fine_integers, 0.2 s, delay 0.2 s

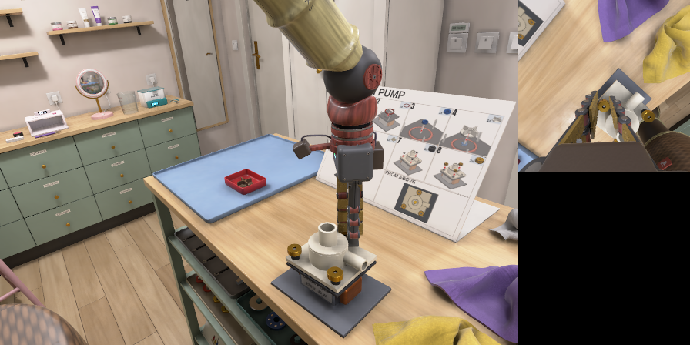R 628 -76 100, 1 0 -100, -71 -71 -1, 22. Camera 209 -385 466, 54 73 -42, 77 -63 -11
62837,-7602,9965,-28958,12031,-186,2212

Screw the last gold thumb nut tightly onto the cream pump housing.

63124,-6976,9935,-31321,2262,-169,3712
